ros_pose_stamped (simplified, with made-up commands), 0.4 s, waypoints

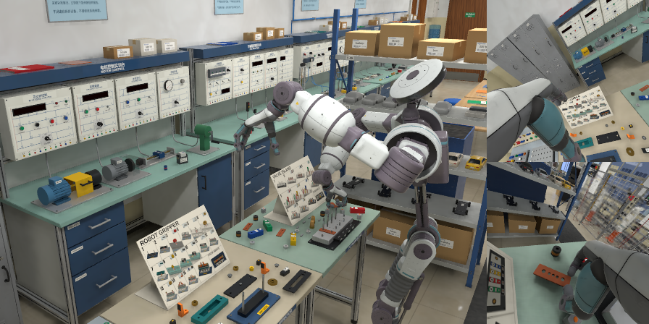R 401 -328 19, 6 -10 -99, -85 -53 0, 10, tips 24 35 133, 27 78 135, 9 55 86. L 531 597 644, 0 0 -100, -100 0 0, 119, tips 21 14 152, 30 -130 154, 6 -130 154. Base. Camera -56 2101 1169, 37 -86 -34, -92 -40 0
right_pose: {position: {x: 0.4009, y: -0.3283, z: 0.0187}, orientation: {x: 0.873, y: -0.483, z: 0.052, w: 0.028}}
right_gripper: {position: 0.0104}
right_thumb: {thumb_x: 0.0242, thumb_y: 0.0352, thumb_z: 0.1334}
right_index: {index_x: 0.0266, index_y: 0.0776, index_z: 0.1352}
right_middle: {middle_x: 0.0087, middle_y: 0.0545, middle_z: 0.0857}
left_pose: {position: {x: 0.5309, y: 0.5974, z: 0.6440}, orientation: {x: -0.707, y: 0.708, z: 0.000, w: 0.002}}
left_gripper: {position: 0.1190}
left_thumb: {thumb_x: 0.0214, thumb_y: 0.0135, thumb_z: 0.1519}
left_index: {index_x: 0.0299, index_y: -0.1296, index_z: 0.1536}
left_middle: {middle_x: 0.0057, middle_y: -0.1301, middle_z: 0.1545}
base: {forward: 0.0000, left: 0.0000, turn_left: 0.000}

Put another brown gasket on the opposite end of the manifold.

right_pose: {position: {x: 0.3973, y: -0.2960, z: 0.0670}, orientation: {x: 0.766, y: -0.640, z: 0.045, w: 0.041}}
right_gripper: {position: 0.0000}
right_thumb: {thumb_x: 0.0251, thumb_y: 0.0432, thumb_z: 0.1304}
right_index: {index_x: 0.0276, index_y: 0.0690, index_z: 0.1318}
right_middle: {middle_x: 0.0087, middle_y: 0.0545, middle_z: 0.0830}
left_pose: {position: {x: 0.5304, y: 0.5975, z: 0.6439}, orientation: {x: -0.707, y: 0.707, z: 0.000, w: 0.000}}
base: {forward: 0.0002, left: 0.0002, turn_left: 0.000}
